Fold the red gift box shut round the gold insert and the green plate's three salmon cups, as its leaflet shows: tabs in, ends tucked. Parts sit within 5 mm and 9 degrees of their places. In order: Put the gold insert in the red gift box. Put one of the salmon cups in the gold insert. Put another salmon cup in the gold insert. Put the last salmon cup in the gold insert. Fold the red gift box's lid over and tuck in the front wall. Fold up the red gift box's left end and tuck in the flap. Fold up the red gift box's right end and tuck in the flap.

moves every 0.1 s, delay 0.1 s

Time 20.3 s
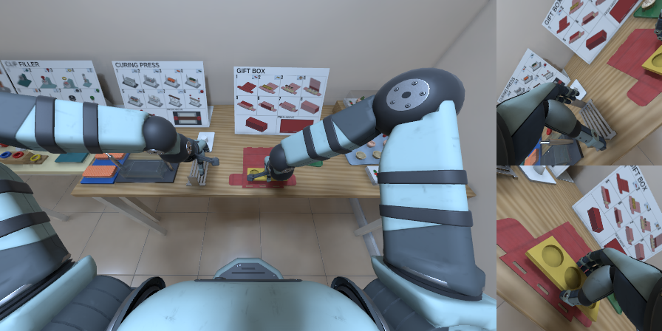C555 R517640339500600500501500600048t513508604i518569605m503569605r490569602e555536300 L462614336500600500499500400081t513510603i518411604m503410605r489410602e414527284 E500554

hold
hold
hold
hold
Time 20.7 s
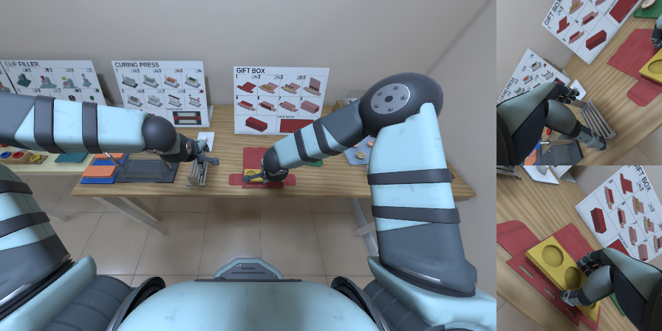C555 R517640339500600500501500600048t513508604i518569605m503569605r490569602e554537300 L462614336500600500499500400081t513510603i518411604m503410605r489410602e414527284 E500554

hold
R502500500
hold
hold
hold
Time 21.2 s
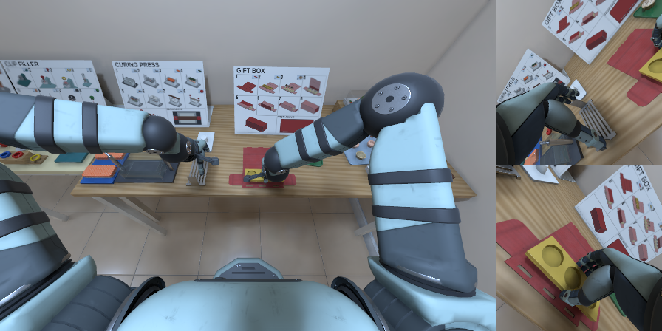C555 R517640339500600500501500600048t513508604i518569605m503569605r490569602e554537300 L462614336500600500499500400081t513510603i518411604m503411605r489410602e414527284 E500554

R498507499
R496514499
R497516498
R498513499
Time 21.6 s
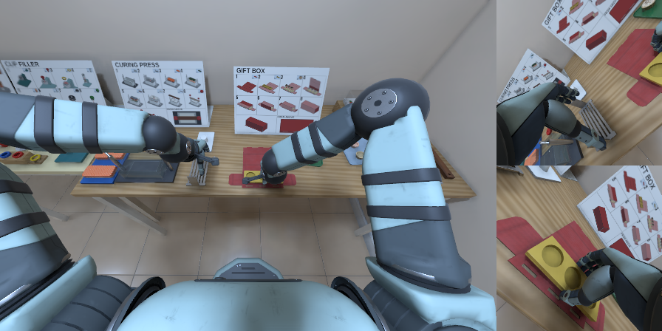C555 R516645339500600500501500600048t513508604i518569605m503569605r490569602e552540302 L462614336500600500499500400081t513510603i518411604m503410605r489410602e414527284 E500554

R500507499
hold
hold
hold
hold
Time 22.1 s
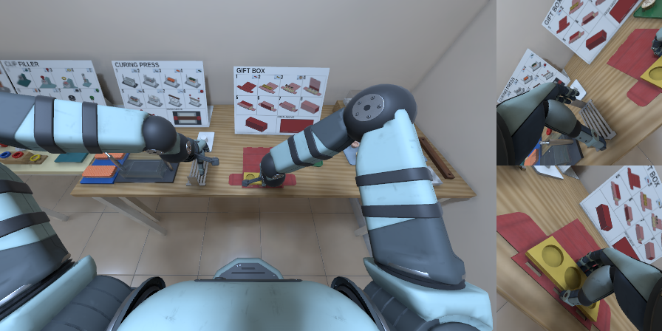C555 R516647339500600500501500600048t513508604i518569605m503569605r490569602e551542303 L462614336500600500499500400081t513510603i518411604m503410605r489410602e414527284 E500554

hold
Rt500508500i500495500m500498500r500499500
Rt500499500i500499500m500499500r500499500
Ri500501500m500501500r500501500
hold
Rt500501500i500501500m500502500r500502500
Rt500499500i500502500m500502500r500502500
Rt500495500i500506500m500505500r500505500
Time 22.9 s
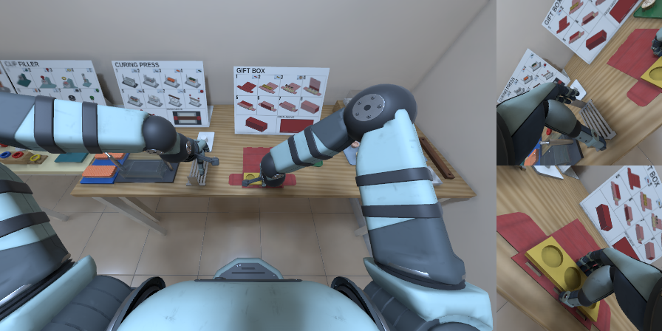C555 R516647339500600500501500600052t513506604i518570605m503571606r489571602e551542303 L462614336500600500499500400081t513510603i518411604m503410605r489410602e414527284 E500554

Rt500493500i500508500m500508500r500508500
Rt500495500m500506500
R500500499
hold
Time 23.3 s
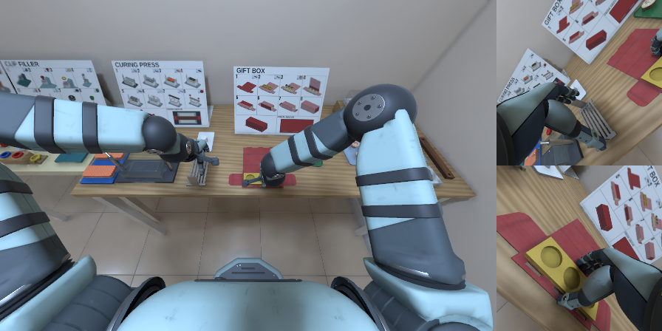C555 R516647339500600500501500600066t513500604i518578605m503578606r489579602e551542303 L462614336500600500499500400081t513510603i518411604m503410605r489410602e414527284 E500554

hold
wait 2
R500492499
R500479499
R500469499
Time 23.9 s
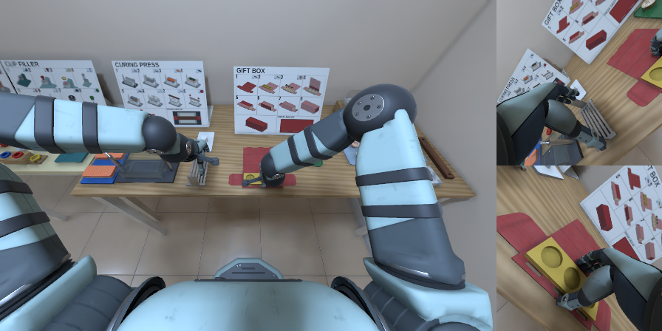C555 R516645339500600500501500600066t513500604i518579605m503578606r489579602e552539301 L462614336500600500499500400081t513510603i518411604m503410605r489410602e414527284 E500554

R500466499
R511472509500499500500
R530483527500497500500
R546494542500496500500
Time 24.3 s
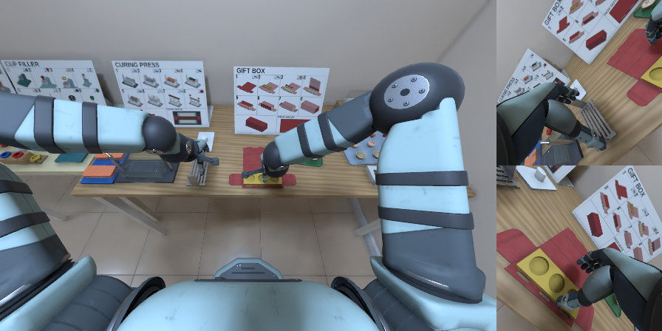C555 R517633341500600500500500600066t513500604i518579605m503578606r489579602e556532298 L462614336500600500499500400081t513510603i518411604m503410605r489410602e414527284 E500554

R552500547500495500500
R553503547500495500500
R553503547500495500500e534522502
R553503547500495500500
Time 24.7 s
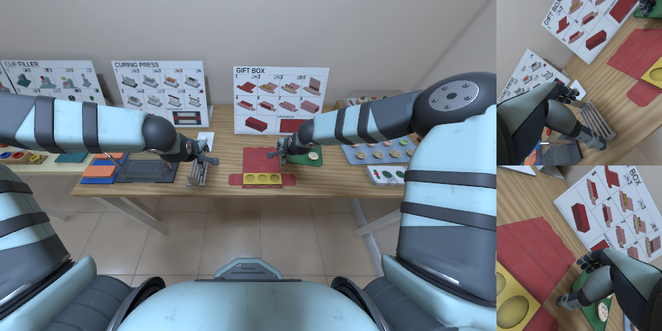C555 R540633362500600500493500600066t513500604i518579605m503578606r489579602e576538297 L462614336500600500499500400081t513510603i518411604m503410605r489410602e413527283 E500554

R553502549501494500500
R552501548501494500500
R549500545501495500500
R537498533501497500500
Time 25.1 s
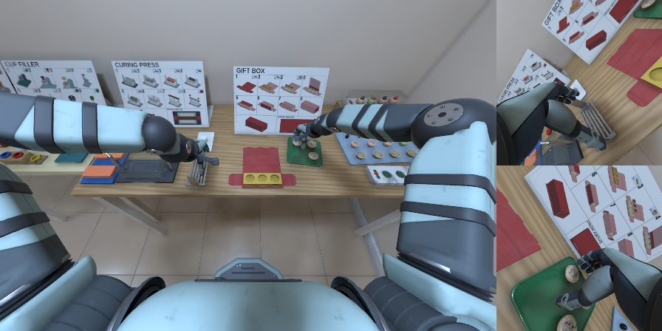C555 R559634380500600500485500599066t513500604i518579605m503578606r489579602e581546299 L462614336500600500499500400081t513510603i518411604m503410605r489410602e414527284 E500554

R518497516
hold
hold
hold
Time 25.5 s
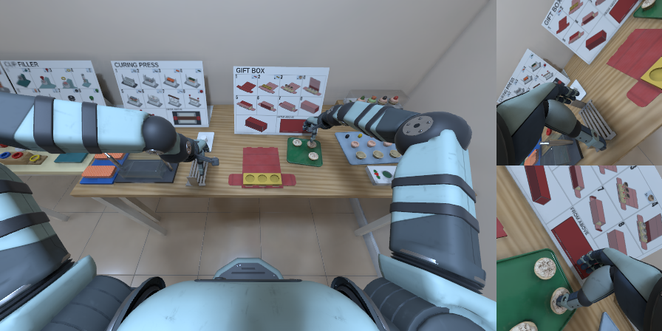C555 R569634389500600500483500598066t513500604i518579605m503578606r489579602e581553301 L462614336500600500499500400081t513510603i518411604m503410605r489410602e414527283 E500554

R500499499500500500500
R498501499
R487506496
R476512493
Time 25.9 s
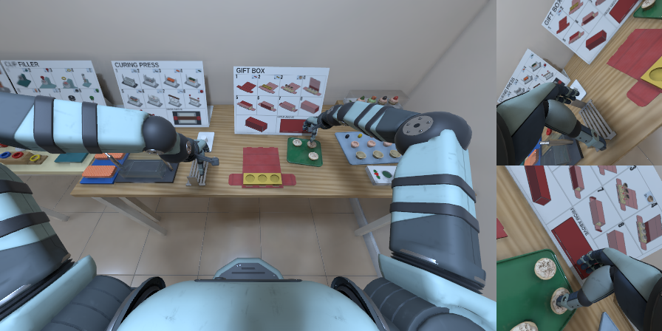C555 R568634389500600500483500598066t513500604i518579605m503578606r489579602e580553302 L462614336500600500499500400081t513510603i518411604m503410605r489410602e413527283 E500554

R475517493
R480519495
R489519497
R496517498
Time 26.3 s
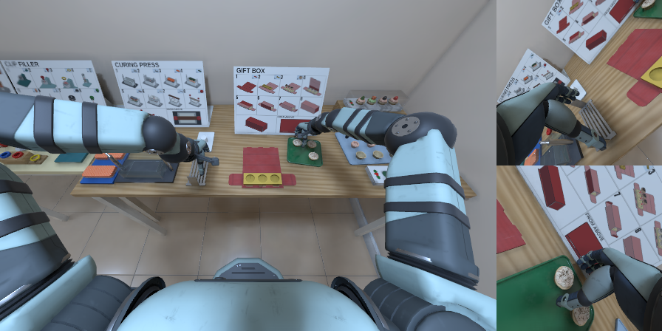C555 R559642387500600500483500598066t513500604i518579605m503578606r489579602e577556304 L462614336500600500499500400081t513510603i518411604m503410605r489410602e414527284 E500554

R500510499
R501503499
hold
hold
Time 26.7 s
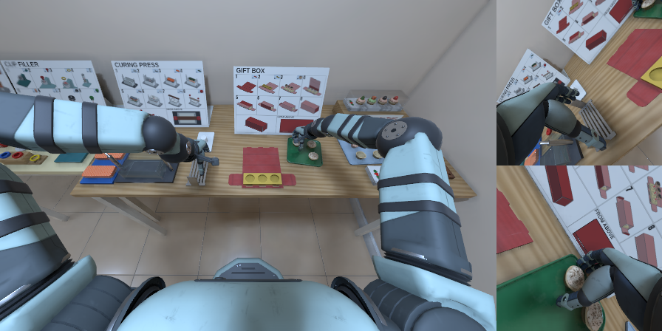C555 R559646387500600500483500598066t513500604i518579605m503578606r489579602e576558304 L462614336500600500499500400081t513510603i518411604m503411605r489410602e414527284 E500554

hold
hold
R499498498
hold
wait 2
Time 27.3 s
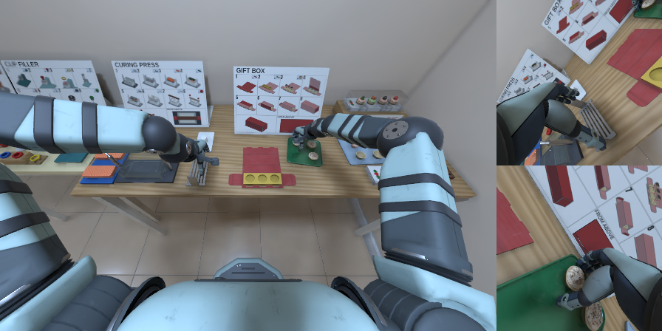C555 R559645387500600500483500598066t513500604i518579605m503578606r489579602e577558304 L462614336500600500499500400081t513510603i518411604m503410605r489410602e414527284 E500554

Rt500503500i500498500m500499500r500499500
Rt500506500i500494500m500495500r500495500
Rt500509500i500491500m500492500r500492500
Rt500511500i500490500m500490500r500490500
Rt500505500i500495500r500490500
Rt500504500i500495500m500495500r500495500
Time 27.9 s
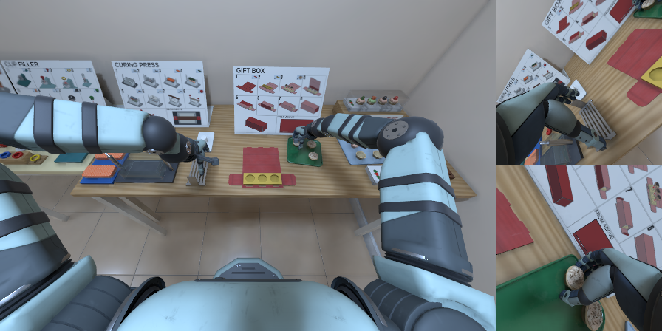C555 R559645387500600500483500598045t513510604i518568605m503568606r489568602e576558304 L462614336500600500499500400081t513510603i518411604m503410605r489410602e414527283 E500554

Rt500504500i500496500m500496500r500497500
hold
Rt500504500m500498499
Rt500507499i500496499m500497499r500494500
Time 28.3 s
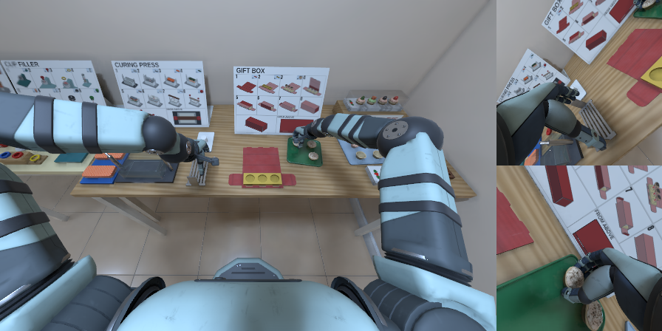C555 R559645387500600500483500598039t513513604i518565605m503565606r490565602e576558304 L462614336500600500499500400081t513510603i518411604m503410605r489410602e414527283 E500554

hold
R500499499i500496500m500497500r500494500
Rm500496500
Rt500504500
